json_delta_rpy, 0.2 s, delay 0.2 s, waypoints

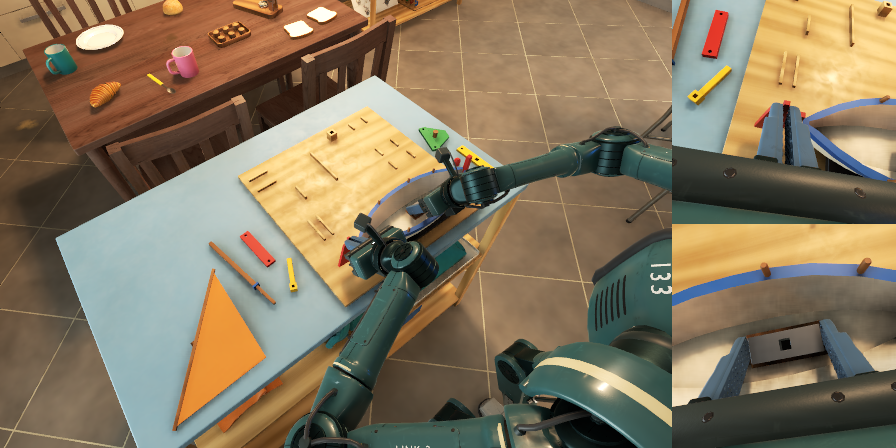R 526 -51 75, 57 -1 -82, 1 -100 2, 69. L 510 179 131, 77 1 -64, 1 -100 0, 5. Base. Camera 171 444 820, 48 -32 -82, -60 -80 -4

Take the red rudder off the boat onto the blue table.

{"right": {"position": {"x": 0.3, "y": 1.0, "z": 51.2}, "rotation": {"roll": 0.1, "pitch": -0.1, "yaw": 0.0}, "grip": 0.54}, "left": {"position": {"x": 0.3, "y": 0.8, "z": 29.6}, "rotation": {"roll": 0.0, "pitch": -0.1, "yaw": -0.1}, "grip": 0.00}, "base": {"forward": 0.2, "left": -0.2, "turn_left": 0.0}}
